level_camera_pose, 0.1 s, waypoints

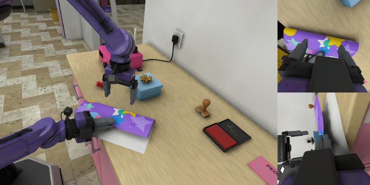R -71 485 451, 88 19 44, -9 97 -24, 5. L -43 422 526, -1 100 0, 93 1 -36, 94. Camera 517, 4 60 80, 100 -7 0
R482621363588519544491597476005 L489606382499600500593501464094

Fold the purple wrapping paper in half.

R482620366588519544491597476000 L494606370499600500593501464054
